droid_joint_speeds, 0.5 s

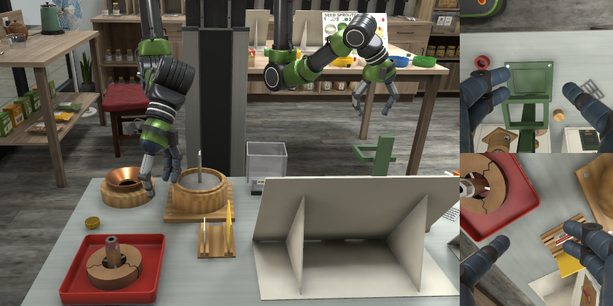R joints -13 24 85 -26 -78 -141, 657 -139 923, 0 -1 -100, -89 47 0, 56, tips 0 -37 146, 12 36 147, -12 36 146. L joints 33 -4 133 -30 -99 -143, 345 453 983, 0 0 -100, 13 99 0, 55, tips 0 37 145, 12 -35 146, -12 -36 146. Torso joints 656. Base. Camera 1419 -36 1356, -90 6 -43, 6 100 1

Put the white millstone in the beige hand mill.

[-0.26, -0.15, 0.23, 0.09, -0.02, -0.17, 0.56, 0.000, 0.000, 0.000, 0.000, 0.000, 0.000, 0.000, 0.000, 0.000, 0.00, 0.00, 0.00, 0.00, 0.00, 0.00, 0.56, 0.000, 0.000, 0.000, 0.000, 0.000, 0.000, 0.000, 0.000, 0.000, 0.000, 0.000, 0.000, 0.000]
